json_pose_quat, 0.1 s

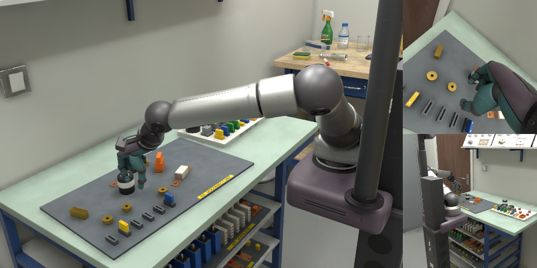R 461 417 101, 0 0 -100, 100 -7 0, 23, tips 16 20 124, 15 74 125, 7 44 74, -10 40 66, -21 39 60. Base. Camera -256 1037 654, 56 -72 -41, -80 -60 -4
{"arm": {"position": [0.461, 0.417, 0.101], "rotation": [0.000, 0.730, 0.684, 0.000], "gripper": 0.023, "thumb": [0.016, 0.020, 0.124], "index": [0.015, 0.074, 0.125], "middle": [0.007, 0.044, 0.074], "ring": [-0.010, 0.040, 0.066], "little": [-0.021, 0.039, 0.060]}, "base": [0.000, 0.000, 0.000]}

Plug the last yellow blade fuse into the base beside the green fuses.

{"arm": {"position": [0.433, 0.474, 0.096], "rotation": [0.001, 0.733, 0.681, 0.000], "middle": [0.007, 0.043, 0.073]}}
